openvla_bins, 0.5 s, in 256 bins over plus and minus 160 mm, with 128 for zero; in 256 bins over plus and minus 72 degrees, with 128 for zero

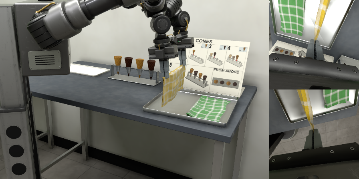R 127 -59 1210, 13 96 26, 89 1 -46, 2. L 234 -128 1413, 12 96 26, -89 -1 46, 3. Base. Camera 1369, 0 -95 -32

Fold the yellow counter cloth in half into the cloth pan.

184 153 151 117 135 106 0 183 153 152 117 135 106 0 128 128 128
